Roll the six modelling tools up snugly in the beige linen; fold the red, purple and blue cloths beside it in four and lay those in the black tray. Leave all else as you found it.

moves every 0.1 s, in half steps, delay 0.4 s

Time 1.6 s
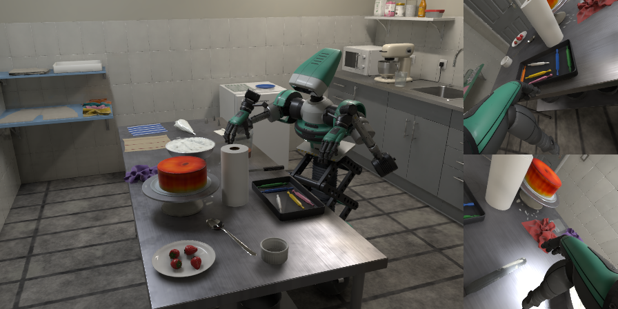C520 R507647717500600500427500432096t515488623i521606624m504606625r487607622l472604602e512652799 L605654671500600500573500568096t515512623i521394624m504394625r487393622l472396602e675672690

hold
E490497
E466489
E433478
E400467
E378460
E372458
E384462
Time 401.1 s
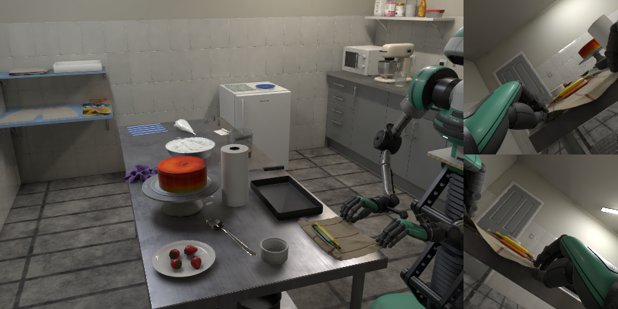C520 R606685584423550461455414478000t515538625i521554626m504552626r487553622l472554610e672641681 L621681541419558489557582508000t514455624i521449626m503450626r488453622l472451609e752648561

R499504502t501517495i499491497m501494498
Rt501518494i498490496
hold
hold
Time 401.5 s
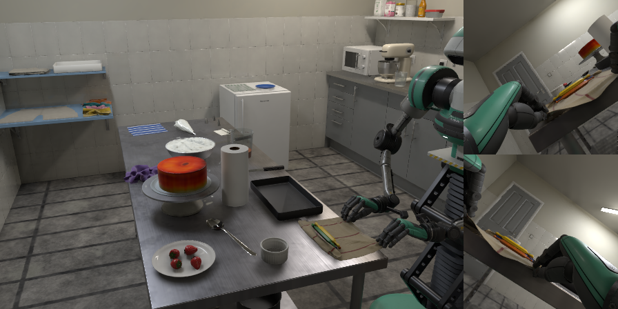C520 R607685585423550461455414478000t515539626i522552626m504550626r487547622l472549610e672641681 L621681541419558489557582508000t514455624i521449626m503450626r488453622l472451609e752648561

hold
hold
hold
hold
hold
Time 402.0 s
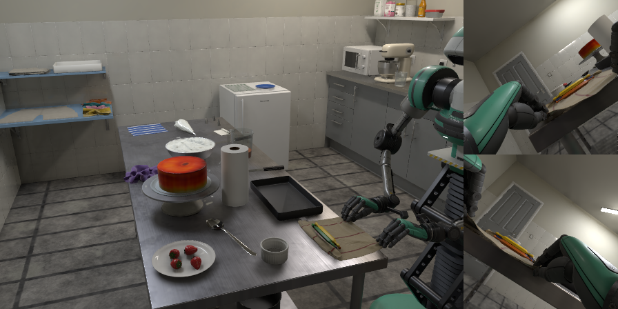C520 R607685585423550461455413478000t514540626i521553626m504550627r487547622l472548610e672641681 L621681541419558489557582508000t514455624i521449626m503450626r488453622l472451609e752648561

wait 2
R498500499t502521493i499488495m501493496
R497498501503500499500t504531487i499482492m501490494
R496494501504498495500t505540481i498477490m501487493
R496490501505498493500
R496490501505498493500e492490512
R497490501505498493500t504535483i497479491m500488494e492490510
R498490499t503532485i497482492m499489494e495494509
R498494499503498497500t504533485i497482492
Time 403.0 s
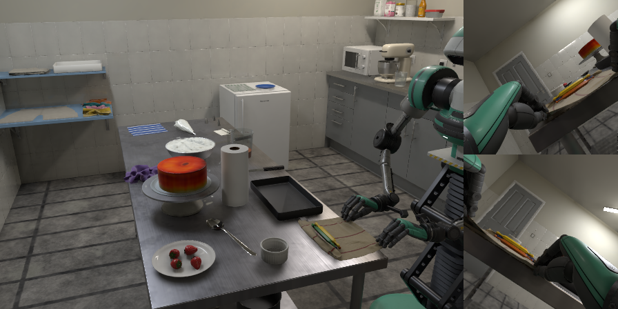C520 R607684585425553461453415476000t515542626i522552626m505550627r487547622l472548610e672641683 L621681541419558489557582508000t514455624i521449626m503450626r488453622l472451609e752648561

Rt504530487i497484493m503491495
Rt503522492i498489495m502493496
Rt503520493i498490496
hold
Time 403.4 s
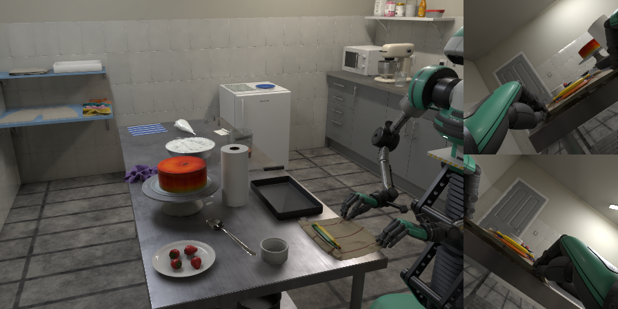C520 R606682585427557462450418473000t513543625i522549625m503549627r487547622l472548610e671639685 L621681541419558489557582508000t514455624i521449626m503450626r488453622l472451609e752648561

hold
hold
hold
hold
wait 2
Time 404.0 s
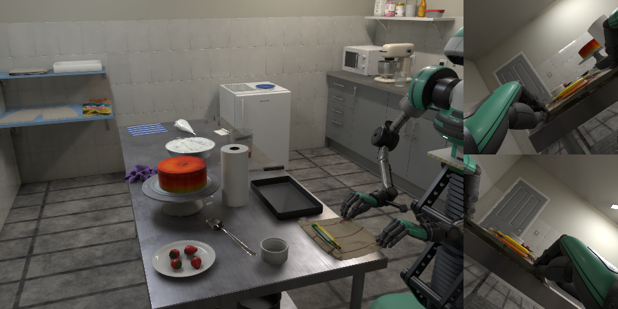C520 R606682585427557462450418473000t513543625i521551626m503549627r487547622l472548610e671639685 L621681541419558489557582508000t514455624i521449626m503450626r488453622l472451609e752648561

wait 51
R498496499501500498500 L500496500501500498500
R498490499501500496500 L498490499501500496500
R496484499503500492500 L494484498501502492500
R492478497504500489500 L492478497501502490500
R488470498507498487500 L491472497500502487500
R486466497507496486500 L487470495501502485500
R484464497508496484500 L485468495502504484500
R484464497508498484500 L483466494502504482500
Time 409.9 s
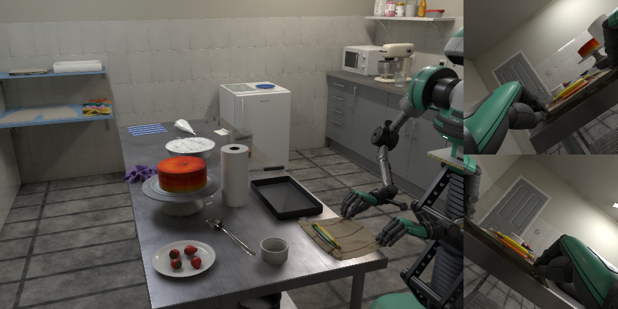C520 R606680585430561463447420471000t513543625i521551626m503549627r487547622l472548610e670638687 L620679541421561490560579508000t514455624i521449626m503450626r488453622l472451609e753648558

R483466494510498484500 L481466493502502482500
R481468493510496484500 L479466493502502482500
R477468494510496484500t503522492i498487495 L479468493502504482500
R473468493508498484500 L477470492502504482500
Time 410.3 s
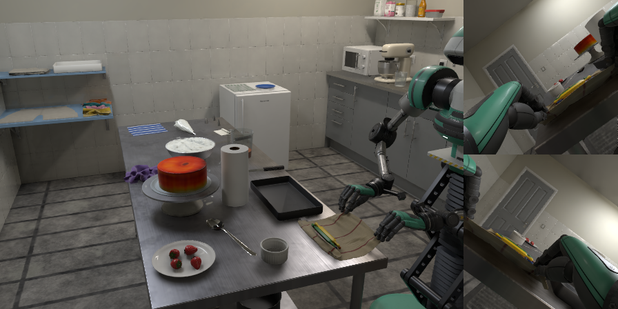C520 R603674584438570465439428466000t513543625i521551626m503550627r487547622l472548610e667635690 L618673540428569492569572508000t514455624i521449626m503450626r488453622l472451609e752649547

R473470493510498484500t504525490i498485494m502491495 L475472491500504481500
R473472493510496484500t505528488i499483493m502490495 L474472491500504481500
R471476492510496484500t506532486i500481492m502489494e456468491 L472474490500502481500
R468478493510496482500t507535484i501480491m501487493e457468489 L470476489502502482500
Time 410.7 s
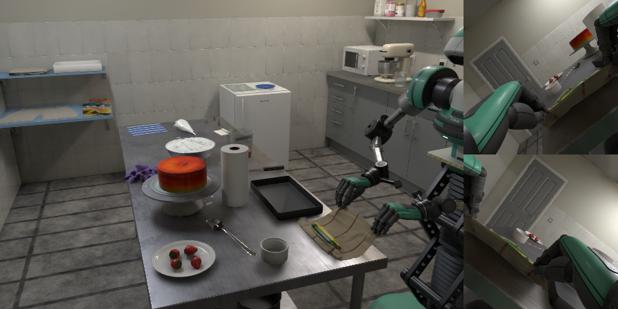C520 R599667583447579468432438460000t513543625i521551626m503550627r487547622l472548610e661631690 L614667539438578494578562507000t514455624i521449626m503450626r488453622l472451609e746648535

R467480493510496482500t506538481i499478490m500486492e459472484 L468480489503504480500
R470486489510496482500e462476480 L466486488501504479500
R472488490512498483500 L470488489501504479500
R475490491510498484500 L475490491500504481500
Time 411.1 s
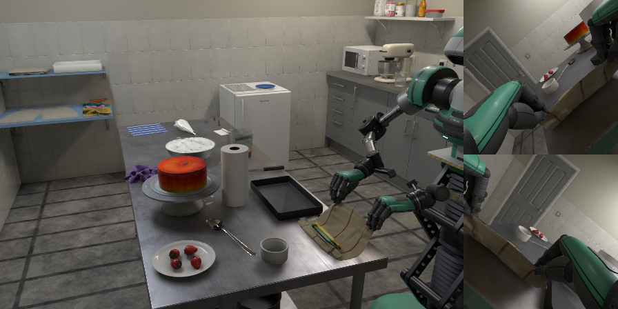C520 R593662581457586473427449455000t514543625i521551626m506552628r487547622l472548610e653625688 L609662537449586496586551506000t514455624i521449626m503450626r488453622l472451609e735646526

R482492496507498487500 L483492494500502487500t506467483
R489496496505498493500 L489496496501502492500
R494498498503498497500 L494498500
L498498499
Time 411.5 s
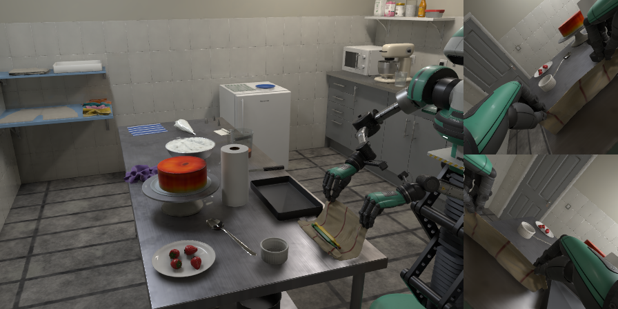C520 R588659579469593479422462450000t514544625i521551626m505552628r487547622l472548610e646621683 L603659535462593498593538504000t514455624i521449626m503450626r488453622l472451609e723643520

Rt504530486i498482492m499487493
Rt503522492i499486495m499490495
Rt503519493i499488495
hold
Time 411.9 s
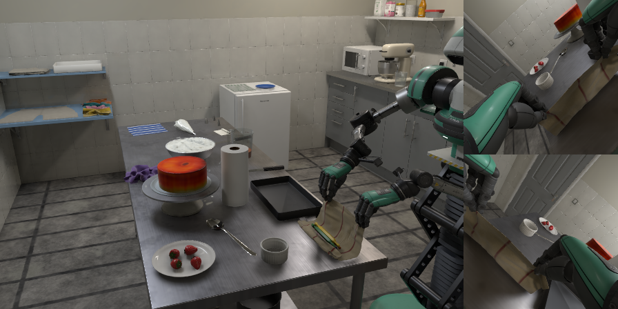C520 R586659578473595482421468447000t514544625i521551626m505552628r487547622l472548610e644619682 L600659535467595499594533503000t514455624i522448626m503450626r488453622l472451609e720642520

Rm502492496
B506500500
B515500500
B524500500
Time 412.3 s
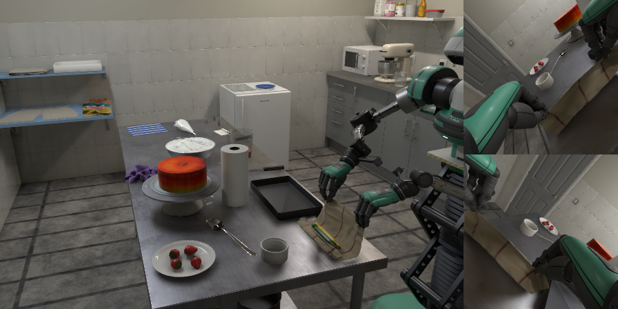C520 R586659578473595482421468447000t514544625i523550626m503550627r487547622l472548610e644619682 L601659535467594499594533503000t514454624i522448626m503450626r488453622l472451609e720642520

B530500500
B532500500
B529500499
B522500499
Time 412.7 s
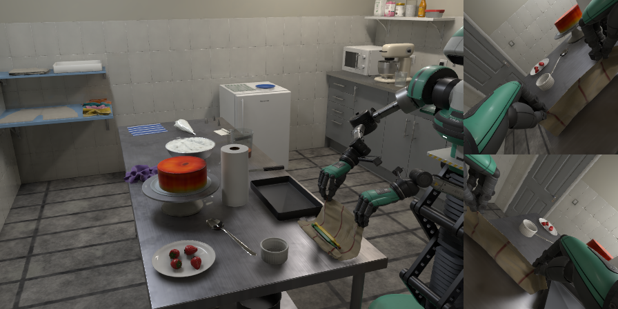C520 R583658577473594481422467447000t514544625i523550626m503550627r487547622l472548610e639619680 L598658534467594499594533503000t514454624i522448626m503450626r488453622l472451609e715642518

B512500500
hold
hold
hold
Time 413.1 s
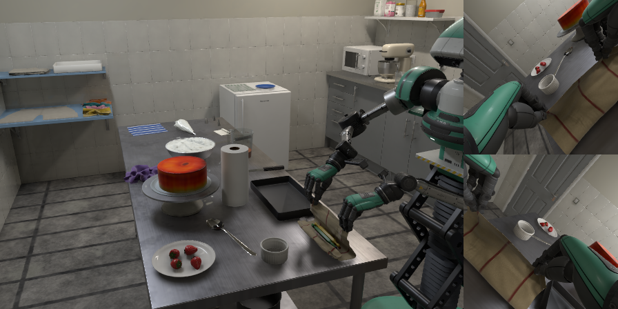C520 R569660573474595482421468448000t514544625i523550626m503550627r487547622l472548610e628619676 L584659529468595499595532503000t514454624i522448626m503450626r488453622l472451609e703642514

hold
R496502501
hold
hold
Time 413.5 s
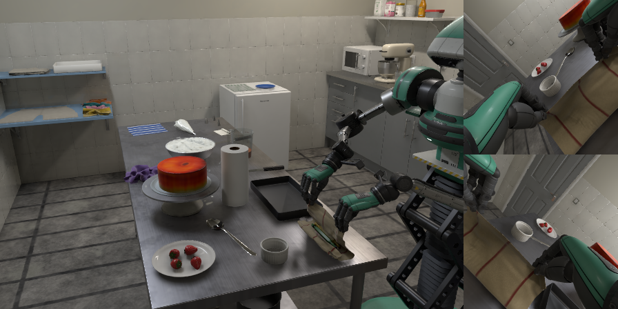C520 R569659573473595482421467447000t514544625i523550626m503550627r487547622l472548610e627619676 L584658529467594499594533503000t514454624i522448626m503450626r488453622l472451609e703642514

hold
hold
hold
hold
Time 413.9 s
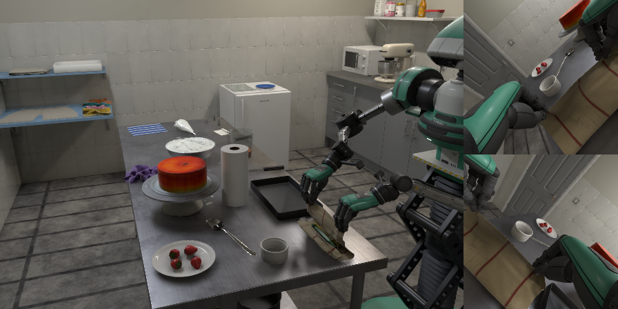C520 R568659573473595482421468447000t514544625i523550626m503550627r487547622l472548610e627619676 L583659529467595499594533503000t514454624i522448626m503450626r488453622l472451609e703642514

hold
hold
hold
hold
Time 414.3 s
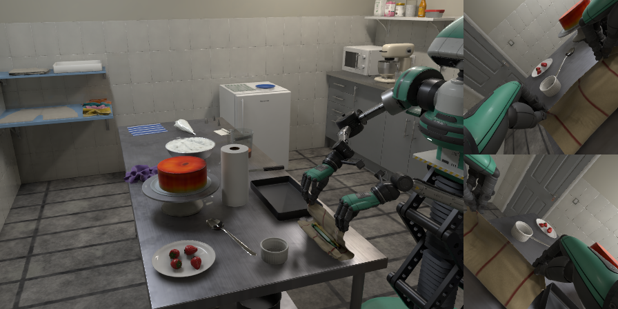C520 R568659573473595482421468447000t514544625i523550626m503550627r487547622l472548610e627619676 L583659529467594499594533503000t514454624i522448626m503450626r488453622l472451609e703642514

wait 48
R498500499501500498500 L498500499501500498500
R494500498504498495500 L494500498500502494500
R489502496508496490500 L488502498500504487500
R484504497511496487500t503521492i497488495 L482504496500504483500
R479508495513496481500t503524490i497486494m501491495 L478508497500504477500
R477508492515494480500t504528488i496484493m502490494 L476510496500504475500
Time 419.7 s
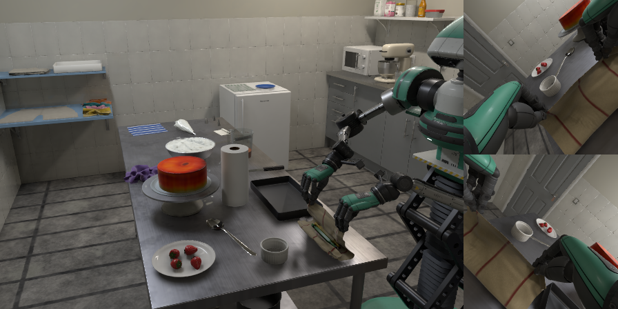C520 R568659573474595482421469447000t514544625i523550626m503550627r487547622l472548610e626619676 L583659529468595499595532503000t514454624i522448626m503450626r488453622l472451609e702642514

R475510491515494482500t505531486i497482492m502489494 L477510494500504477500
R477512492512496483500t505534483i496481491m502488493 L479510493499504478500
R477514492512496485500t505537481i495479490m501487492 L479512493498504480500
R479514493511498487500 L477516492500502483500
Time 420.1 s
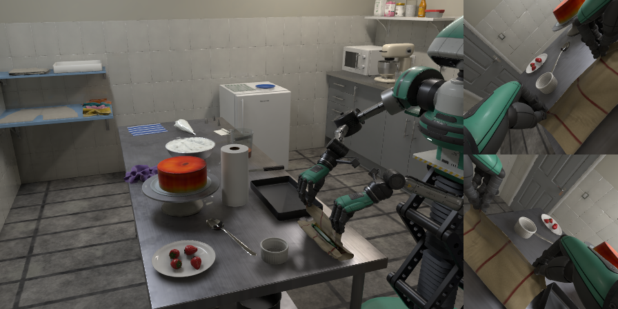C520 R565661572485598489420482443000t514544625i522550626m503550627r487547622l472548610e621616670 L580660528482598500598518500000t514454624i522448626m503450626r488453622l472451609e692638513

R481518493508498488500 L479518493499502485500
R481520493508498490500t506535482 L481518493500502487500
R480520495507500492500 L482520496500500489500
R482520496506500494500 L485520495499500491500
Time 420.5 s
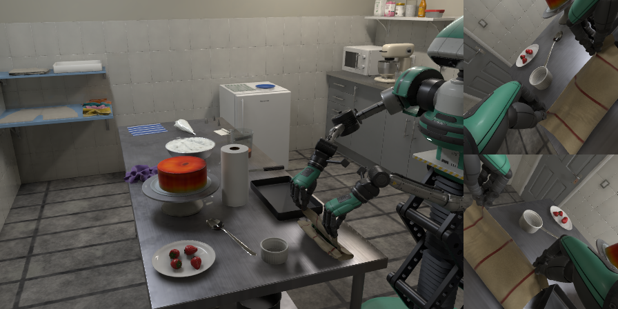C520 R561664570498600498421497439000t514546625i522551626m502550627r487547622l472548610e618613662 L576663527497600500600503497000t514454624i522448626m503450626r488453622l472451609e682634514

R486522497506500496500 L487522495498500493500
R489522496504500495500 L487522493499500496500
R489524496 L491524497499500496500
R491524497 L492524497
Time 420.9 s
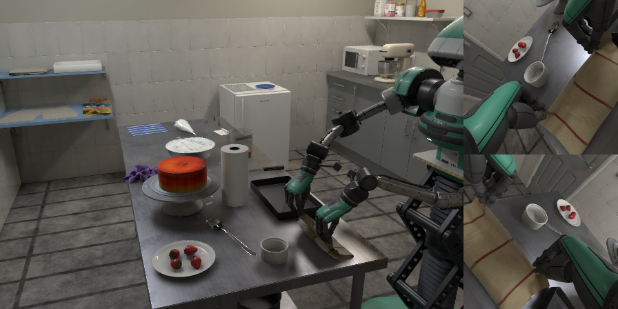C520 R557668569505600504421506439000t514546625i522551626m501549627r487547622l472548610e617613655 L572668526507600500600493497000t514454624i522448626m503450626r488453622l472451609e675630516

R494524498 L494524498
R494522500 L494522498
R496520501 L496520499499500502500
R498520499499502502500t505532484i496480491m503489494 L499520497499498504500
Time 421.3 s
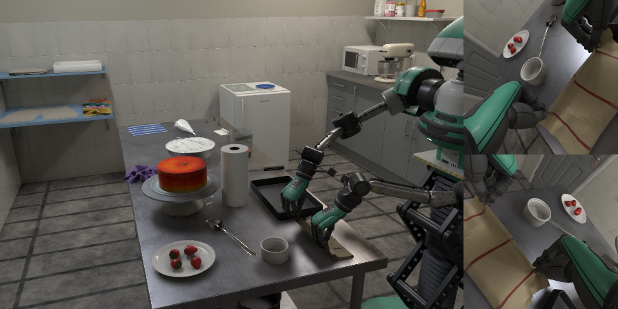C520 R555673568508599506422510438000t514546625i523551626m501549627r487547622l472548610e617613650 L570672525511599500599489497000t514454624i522448626m503450626r488453622l472451609e672629518

R499520502499502504500t506535482i496478490m504488494 L500520500
R501518503t505532484i496480491m504489494 L502518501501498504500
R502514501497502501500t504527488i496482493m503490495 L502514501
R500512500497502501500t504526489i497483493 L501512498
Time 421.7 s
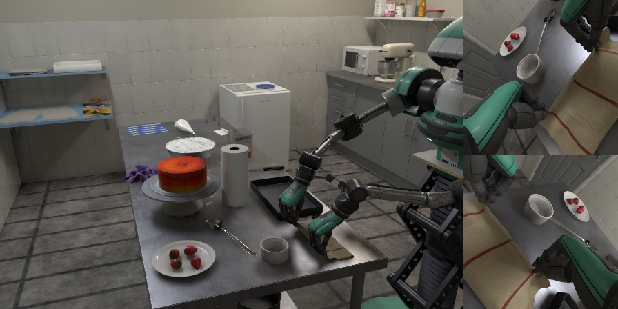C520 R553677568508599506422510439000t514546625i523551626m501549627r487547622l472548610e617615648 L569677525510600499599490497000t514454624i522448626m503450626r488453622l472451609e672629519

R500508500t502521492i496486495m499490495 L501508498
R502506501499500502500t503518493i497488495m502492495 L502506501499500502500
Ri499487495m503492496
hold
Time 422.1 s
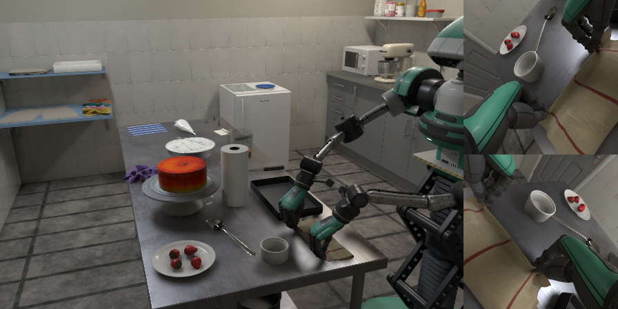C520 R554681568506600504421508440000t514546625i523551626m502550627r487547622l472548610e618616648 L569681525508600500600492498000t514454624i522448626m503450626r488453622l472451609e673630519

hold
Rt503520492i498487495m501491495
hold
Rt503518493
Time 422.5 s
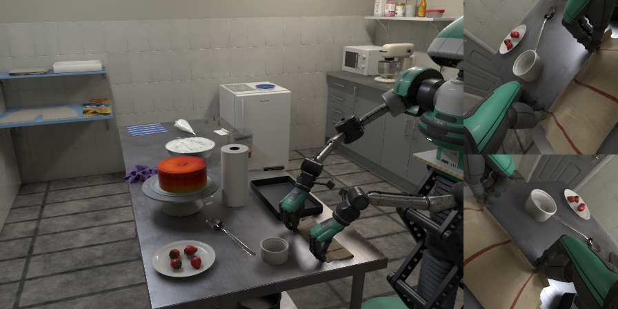C520 R554682568506600504421507440000t514545625i522551626m503551628r487547622l472548610e619617649 L569682525507600499600493498000t514454624i522448626m503450626r488453622l472451609e674631519

Rt503519493
Rt504522491i498486494m501491495
Rt504525489i497484493m501490494
Rt503518493i497488495m501492495
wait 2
Rm502492496
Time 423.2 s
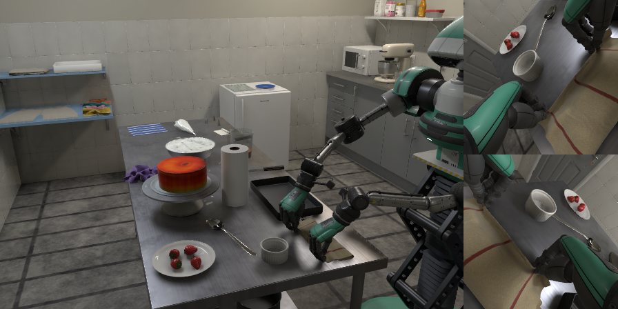C520 R554682568506600504421507440000t515546625i526550626m503550627r487547622l472548610e619617649 L569682525507600499600493498000t514454624i522448626m503450626r488453622l472451609e674631519

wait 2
Rt504520492i497485494m501490495
Rt504523490i497484493m501489494
Rt504525489i496483493m502488494
Rt504523491i496485494m502489495
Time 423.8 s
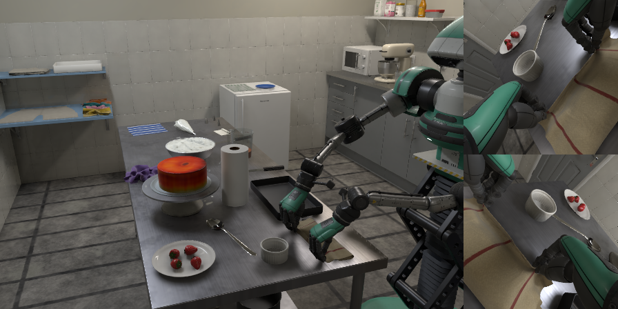C520 R554682568506600504421507440000t513547624i523552626m503552628r487547622l472548610e619617649 L569682525507600499600493498000t514454624i522448626m503450626r488453622l472451609e674631519

Rt502516494i493489496m502492496
Rt502519492m501491495
Rt503522490i493487494m502490494
Rt504524489i496483493
Rt505527487i497481492m502487493
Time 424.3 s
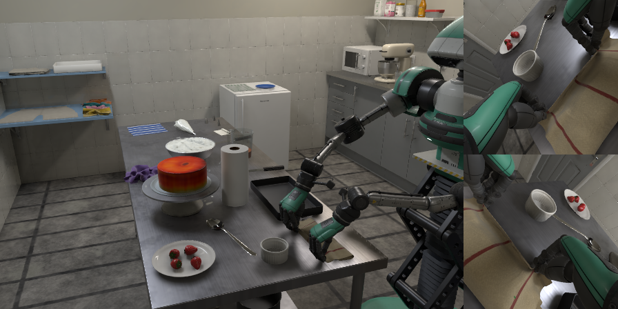C520 R554682568506600504421507440000t515547625i527549625m503550627r487547622l472548610e619617649 L569682525507600499600493498000t514454624i522448626m503450626r488453622l472451609e674631519

Rt506530485i498479491
Ri496480491
Rt502522491i495485494m496488494
Rt501518492i496487494m496489494l500501500 Lt505470484i497521490m502510494
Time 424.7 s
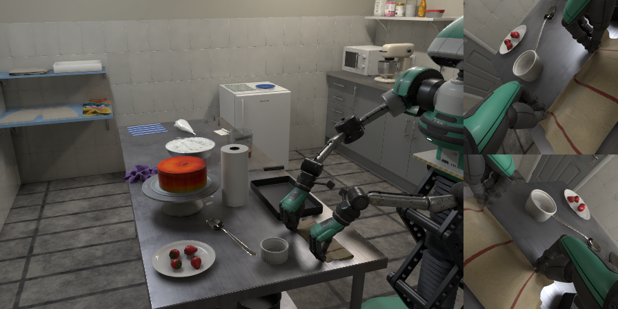C520 R554682568506600504421507440000t513547624i522552626m504552628r487547622l472548610e619617649 L569682525507600499600493498000t514454624i522448626m503450626r488453622l472451609e674631519

Rt502508497i499493498m498495496r500505500l499505500 Lt504482491i498512494m502503496r499495500l499495501
Rt503493500i501503499m500507499r500510500l499511501 Lt502503498i499497499m501493499r499488500l501492500
Rt502485501i500510500m501510498r500513500l499517501 Lt501515501i499490500m501489500r500489500l500486500
Rt502483500i499512500m500510498r501508500l501512500 Lt501517501i500491499m501489500r501493499l500491500
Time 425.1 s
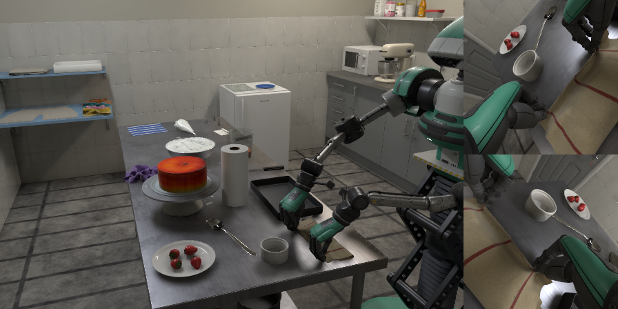C520 R554682568506600504421507440000t513547624i520553626m505552628r487547622l472548610e619617649 L569682525507600499600493498000t514454624i522448626m503450626r488453622l472451609e674631519

Rt502487500i500509499r500507500l501505499 Lt500515502i500492499m501492500r501494500l500493500
Rt501495499i500503499m500502499r500504500l501501499 Lt500505501i500497500m500497500l500496500
Rt500499500i500499500 Li500500501
Rt500501500 Lt500498500i500501500m500501500l500499500
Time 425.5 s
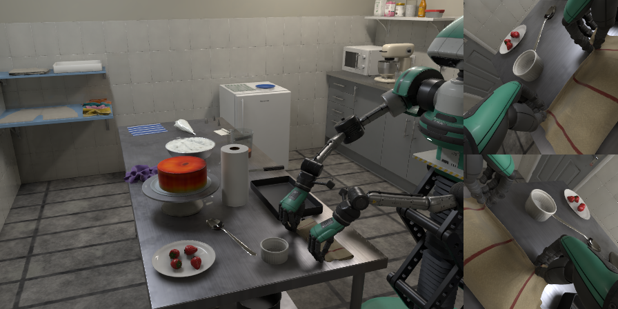C520 R554682568506600504421507440005t514538625i521558626m504559626r487558622l471562611e619617649 L569682525507600499600493498005t515461624i521441626m504442625r487442622l472440609e674631519

Rt500502500i500500499r500497500l500497500 Lm500501500
Rt500507499i500498499m500498500r500495500l500495500 L500500500
R499500497t500508498i500497499 L498500499
R497500497 L494500498
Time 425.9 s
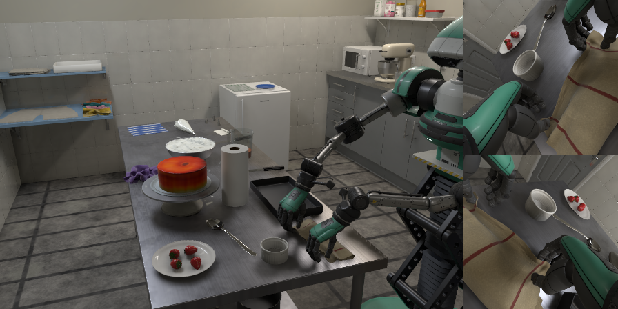C520 R554682568506600504421507440017t515530624i521563626m504563625r487563622l472565609e619617649 L569682525507600499600493498017t515469625i521437626m504437625r488437622l472435609e674631519

R491498497t500502500i500499500m500499500r500499500l500499500 L491498497
R486498497t500499501r500499500l500499500 L487498495
R485498495t500498501i500501500 L485500495
R485500495r500498500l500498500 L484500492
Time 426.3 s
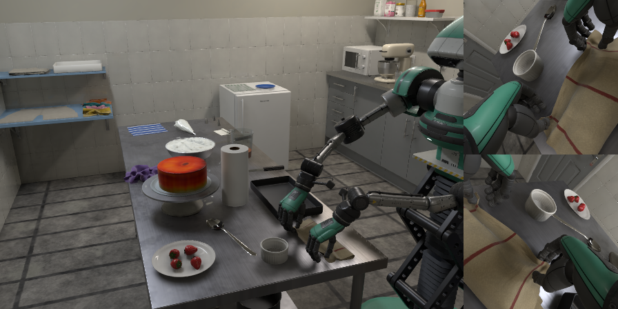C520 R554682567506600504421507440009t515537623i521561625m504561625r487558622l472560609e619617648 L568682524507600499600493498016t515469625i521437625m504438625r488437622l472435609e673630519

R483498494t500498500 L484500492
R485494495 L486494493
R489486496 L489486494
R491480501t500499501i500500501 L492476493
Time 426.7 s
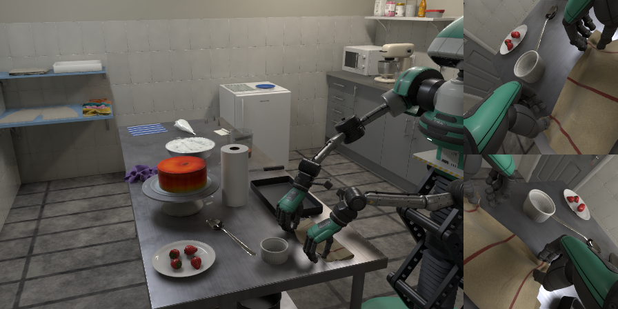C520 R551682567506600504421507440009t515537623i521561625m504560625r487557622l472559609e618616645 L566682524507600500600493498016t515469625i521437625m504438625r488437622l472435609e670628520

R491472501e490484505 L493470495
R491470501 L495470496
R493474502m500499500r500499500 L497476497
R497484501l500499500 L501484496
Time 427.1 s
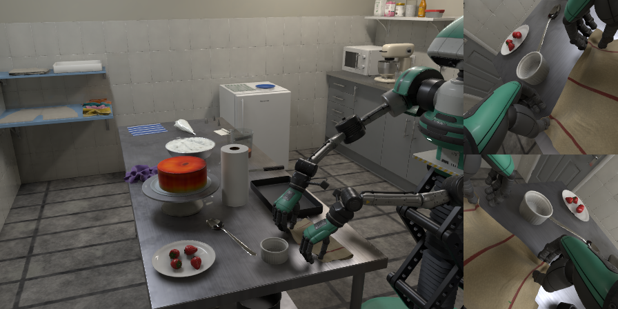C520 R548681566506600504421507440010t515535623i521561625m504560625r487556622l472558609e617614643 L563680522507600499600493498016t515469625i521437625m504438625r488437622l472435609e667626520

R499492502t500501500i500499500 L501492498
hold
Rr500499500
Rl501499500 Lt499501500
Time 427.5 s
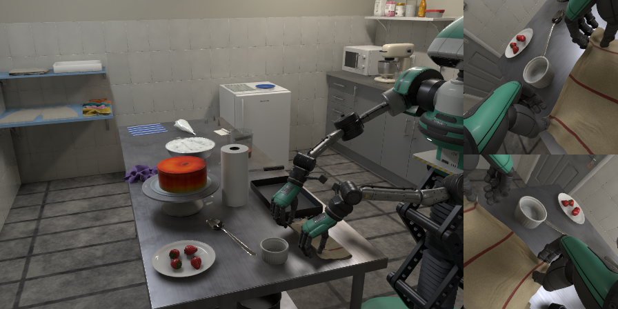C520 R546675566506600504421507440011t515534624i521561626m504560625r487555622l472558609e616612644 L562675521507600499600493498016t515468625i521437625m504438625r488437622l472435609e667625519

Rr500501500l501500500 Lt499505500i500496500m500496500r500496500l500496500
R504500501t500493500i500506500m500506501r500508501l499507501 L499502502t499512499i500491500m500491500r500490500l500490500
R506502502t500484500i500514500m500514501r500518501l499518501 Lt499520499i500486500m500486500r500490500l500487500
R509504503t500480500i500517500m500515500r500521500l500518501 L497504503t500521499i500487500m500487500r500489500l500487500
R511504506i500513500m500515500l501517499 L495506502t500516499r500491500
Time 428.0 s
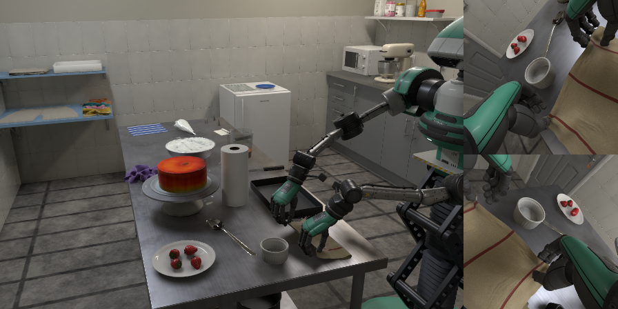C520 R546675566506600504421507440009t515535624i521560626m504559625r487554622l473556609e616612644 L562675521507600499600493498017t515469624i521437625m504437625r488436622l472434609e667625519

R513504505r500509499 L494508504t500502500
R513504505l500506499 L497508503t500495501
R512502502m500501500 L497504503
R509502503r500501500 L496502501
